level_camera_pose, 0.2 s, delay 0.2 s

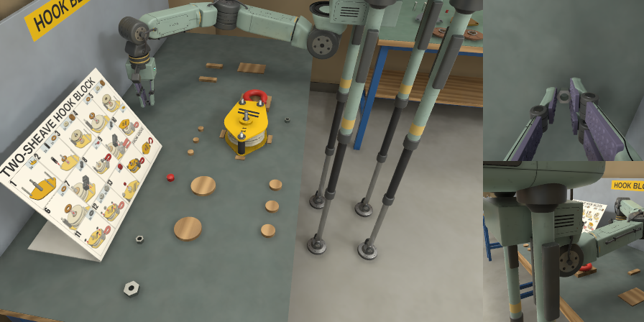R -327 708 1065, -1 100 0, -100 -1 2, 16. Base. Camera 1603, 0 68 73, 100 0 0
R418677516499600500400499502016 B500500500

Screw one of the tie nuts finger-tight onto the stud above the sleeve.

R439672503500600500414500448000
